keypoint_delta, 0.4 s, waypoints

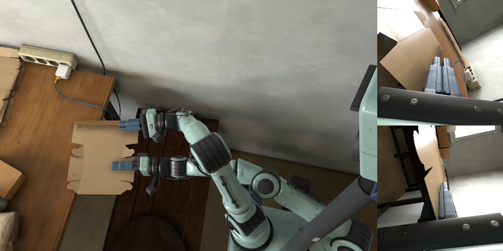R -275 1103 268, -100 0 1, 0 -100 0, 5. L -253 1077 412, -100 7 -5, -8 -73 67, 4. Camera 1103, -1 93 36, 100 2 0

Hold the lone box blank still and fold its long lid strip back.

R498500500500496503500505503 L499504497500506497500503507
